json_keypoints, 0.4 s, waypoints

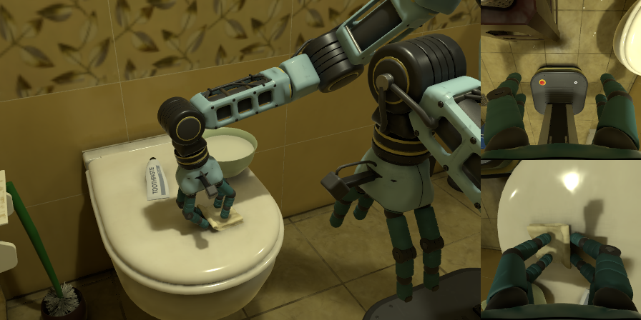R 425 -399 27, -21 0 -98, 98 0 -21, 26, tips 19 -21 131, 19 21 131, -19 21 131, -19 -22 131. L 348 -12 232, 0 0 -100, 0 -100 0, 112, tips 19 66 131, 19 -66 131, -19 -66 131, -19 66 131. Camera 677 314 629, -34 -77 -54, -91 41 0
{"right": {"points": [449.7, -398.4, 144.6, 402.0, -398.7, 32.1, 447.4, -398.7, 22.4], "thumb": [18.6, -21.5, 130.7], "index": [18.6, 21.2, 131.1], "middle": [-18.6, 21.4, 130.9], "ring": [-18.6, -21.5, 130.9]}, "left": {"points": [348.6, -11.7, 352.1, 348.1, -77.5, 232.1, 348.5, 54.2, 232.1], "thumb": [18.6, 66.1, 131.1], "index": [18.6, -66.0, 131.1], "middle": [-18.6, -66.0, 131.1], "ring": [-18.6, 66.1, 131.1]}}

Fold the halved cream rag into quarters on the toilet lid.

{"right": {"points": [445.7, -402.4, 177.8, 415.1, -404.0, 59.5, 461.2, -400.6, 56.6], "index": [18.6, 21.0, 131.2], "middle": [-18.6, 21.8, 130.5], "ring": [-18.6, -21.5, 130.5]}, "left": {"points": [348.4, -11.6, 352.1, 348.1, -77.6, 232.2, 348.5, 54.1, 232.1]}}
